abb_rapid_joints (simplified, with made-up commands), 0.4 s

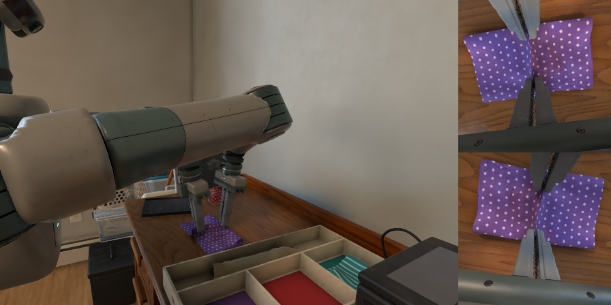R joints 101 -6 -116 72 -62 71 70, 585 128 32, -14 0 -99, 1 100 0, 4. L joints 94 35 -103 129 77 -81 95, 496 129 35, 16 0 -99, 0 -100 0, 5. Torso joints 581. Base. Camera 158 -584 423, 52 84 -18, 85 -52 2
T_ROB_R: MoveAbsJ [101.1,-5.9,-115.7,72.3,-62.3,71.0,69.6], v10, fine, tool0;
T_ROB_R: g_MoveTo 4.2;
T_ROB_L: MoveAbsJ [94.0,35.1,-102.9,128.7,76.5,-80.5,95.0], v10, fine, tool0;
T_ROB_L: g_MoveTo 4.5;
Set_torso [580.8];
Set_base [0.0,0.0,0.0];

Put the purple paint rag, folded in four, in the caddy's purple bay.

T_ROB_R: MoveAbsJ [105.4,-4.9,-112.9,73.3,-59.7,74.7,69.7], v150, fine, tool0;
T_ROB_R: g_MoveTo 0.0;
T_ROB_L: MoveAbsJ [98.9,35.2,-98.9,129.0,84.1,-83.4,94.0], v150, fine, tool0;
T_ROB_L: g_MoveTo 0.0;
